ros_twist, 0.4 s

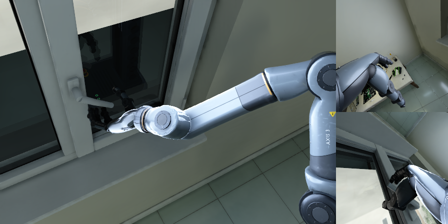R 383 -725 1349, 9 -99 -10, 70 13 -71, 58, tips 17 7 124, 26 76 125, 6 87 125, -16 87 121. L 502 -52 1616, 0 0 -100, -100 0 0, 96, tips 17 13 122, 29 -106 124, 6 -107 125, -18 -107 121. Camera 571 -253 2085, -36 -42 -83, -86 49 13

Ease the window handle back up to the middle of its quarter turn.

right_twist: {linear: {x: 0.006, y: 0.177, z: 0.015}, angular: {x: 0.00, y: 0.00, z: 0.02}}
right_gripper: {position: 0.063}
right_thumb: {thumb_x: 0.000, thumb_y: 0.000, thumb_z: 0.000}
right_index: {index_x: 0.003, index_y: 0.013, index_z: 0.000}
right_middle: {middle_x: 0.000, middle_y: 0.000, middle_z: 0.000}
right_ring: {ring_x: 0.000, ring_y: 0.000, ring_z: 0.000}
left_twist: {linear: {x: 0.003, y: 0.010, z: 0.000}, angular: {x: 0.00, y: 0.00, z: 0.02}}
left_gripper: {position: 0.096}
left_thumb: {thumb_x: 0.000, thumb_y: 0.000, thumb_z: 0.000}
left_index: {index_x: 0.000, index_y: 0.000, index_z: 0.000}
left_middle: {middle_x: 0.000, middle_y: 0.000, middle_z: 0.000}
left_ring: {ring_x: 0.000, ring_y: 0.000, ring_z: 0.000}
